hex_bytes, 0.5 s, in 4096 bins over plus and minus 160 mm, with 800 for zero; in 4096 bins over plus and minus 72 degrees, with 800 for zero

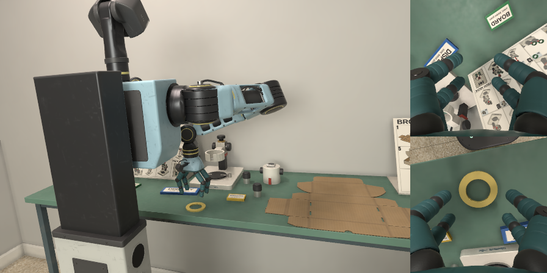R -71 412 1017, 0 100 0, -87 0 49, 69, tips 19 -42 131, 19 42 131, -19 42 131, -19 -42 131. L -299 233 1263, 0 100 0, -53 0 85, 39, tips 19 27 131, 19 -28 131, -19 -28 131, -19 27 131. Base. Camera 1262, -1 20 98, 100 7 0

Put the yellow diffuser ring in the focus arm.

7EB7E5A6C800800800629800800800800800800800800800800800800800800800800800800A83800800800800800800800800800800800800800800800
